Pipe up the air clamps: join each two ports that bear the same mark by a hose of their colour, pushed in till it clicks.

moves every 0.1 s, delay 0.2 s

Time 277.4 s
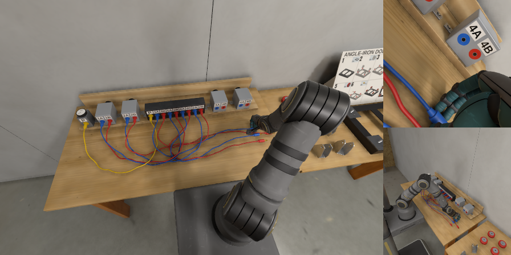C555 R576668373511599503499497600012t512525605i520550605m506549606e556556306 E491555

R498474501500486500500t501512496i499497498m499494497e523494469
R498474501500483500500t502518494i499494497m499492497e516494475
R497477502500482499500t502518494i498492497m499491496e500493487
R492478502500479500500
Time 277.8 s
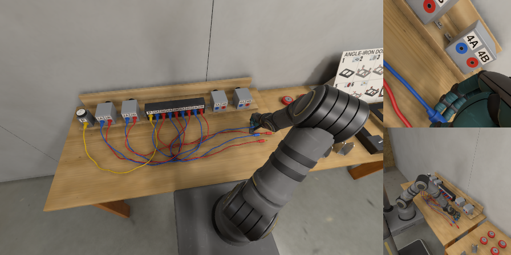C555 R575662373510599504487498599009t513527605i520549605m505549605e562554298 E491555

R486477503499474500500
R479477504499470500500
R473481506499468500500
R468487507499468500500
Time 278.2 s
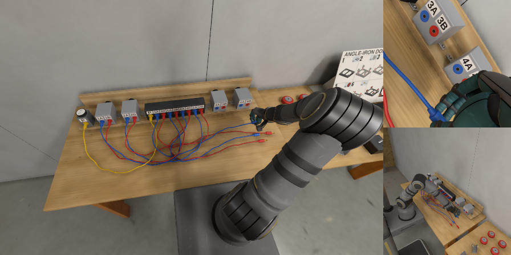C555 R572654374510599507461497592009t513528604i519549605m505548605e558552297 E491555

R466492508499467500500
R465496509499467500500
R465498509500467500500
R464499509500468500500
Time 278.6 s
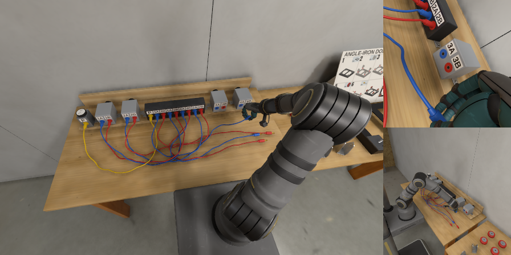C555 R562649376507599509433498574009t513528604i519549605m505548605e556552300 E491555

R464500509500468500500e501513518
R464501510500468500500e501515520
R465503510500467500500
R466506511500468500500t500517494e491519527
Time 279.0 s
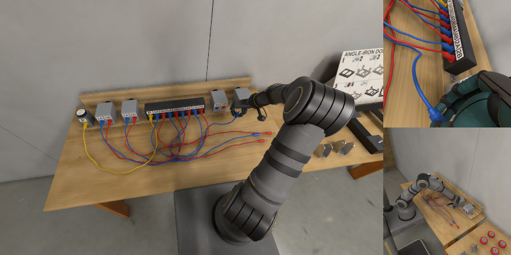C555 R550649379504599510409499542009t513528604i519549605m505548605e556556305 E491555

R468511511500467499500e484522531
R472516512500472499500e481524531
R479520513500479499500e483525528
R487519511500488500500e487521520
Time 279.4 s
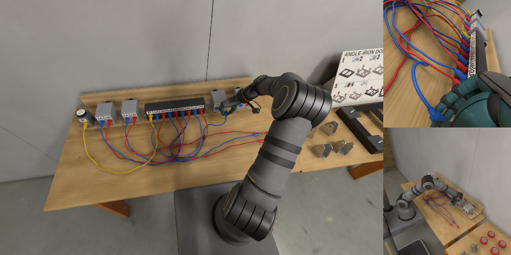C555 R536652383500599511400500499008t512528604i519549605m505548605e552564317 E491555

hold
hold
R500500500
R500500500
